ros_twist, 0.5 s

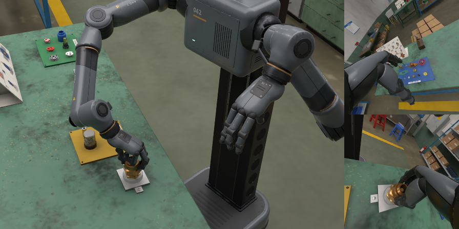R 498 29 76, 1 0 -100, -54 84 -1, 39, tips 17 20 123, 26 75 125, 6 75 124, -14 43 56. L 452 404 430, 0 0 -100, -100 0 0, 96, tips 17 13 122, 29 -106 123, 6 -107 125, -18 -107 121. Base. Camera 1121 857 1106, -54 -56 -63, -73 68 2

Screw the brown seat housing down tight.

right_twist: {linear: {x: 0.000, y: 0.002, z: 0.000}, angular: {x: 0.00, y: 0.00, z: -1.71}}
right_gripper: {position: 0.024}
right_thumb: {thumb_x: -0.001, thumb_y: 0.008, thumb_z: -0.002}
right_index: {index_x: 0.000, index_y: -0.006, index_z: -0.003}
right_middle: {middle_x: 0.000, middle_y: -0.005, middle_z: -0.002}
right_ring: {ring_x: 0.000, ring_y: 0.000, ring_z: 0.000}
left_twist: {linear: {x: 0.000, y: 0.000, z: 0.000}, angular: {x: 0.00, y: 0.00, z: 0.00}}
left_gripper: {position: 0.096}
left_thumb: {thumb_x: 0.000, thumb_y: 0.000, thumb_z: 0.000}
left_index: {index_x: 0.000, index_y: 0.000, index_z: 0.000}
left_middle: {middle_x: 0.000, middle_y: 0.000, middle_z: 0.000}
left_ring: {ring_x: 0.000, ring_y: 0.000, ring_z: 0.000}
cmd_vel: {linear: {x: 0.000, y: 0.000}, angular: {z: 0.000}}
